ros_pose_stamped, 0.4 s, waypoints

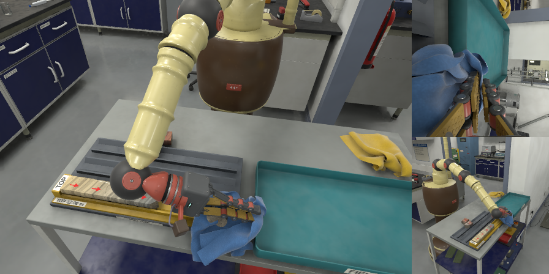R 779 75 72, -12 92 -37, -6 36 93, 4. Base. Camera 1110 6 583, -74 -9 -67, -15 99 3
pose: {position: {x: 0.7786, y: 0.0748, z: 0.0721}, orientation: {x: 0.061, y: -0.825, z: -0.560, w: 0.033}}
gripper: {position: 0.0037}
base: {forward: 0.0000, left: 0.0000, turn_left: 0.000}

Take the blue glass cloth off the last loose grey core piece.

pose: {position: {x: 0.7716, y: 0.0897, z: 0.0619}, orientation: {x: 0.048, y: -0.811, z: -0.582, w: 0.034}}
gripper: {position: 0.0000}
base: {forward: 0.0001, left: 0.0000, turn_left: 0.000}
